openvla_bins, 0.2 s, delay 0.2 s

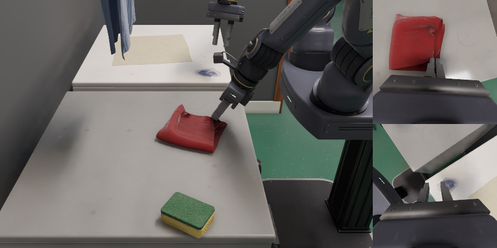R 113 -269 1238, -14 95 29, -89 -25 39, 29. L 85 -27 1044, -48 66 58, 33 -47 82, 2. Camera 590, 0 -83 -55

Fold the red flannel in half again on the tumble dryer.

128 128 128 128 128 128 66 129 129 128 128 129 127 10
